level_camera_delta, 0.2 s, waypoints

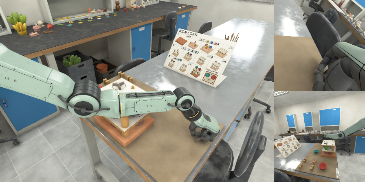R 290 624 491, 0 100 0, 100 0 -7, 0, tips 22 42 129, 25 66 131, 8 53 78, -13 51 69. Base. Camera 645, 0 60 80, 100 0 0

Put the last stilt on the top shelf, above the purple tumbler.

R500493500t501504499i501496498m500500500r500500500 B500500500
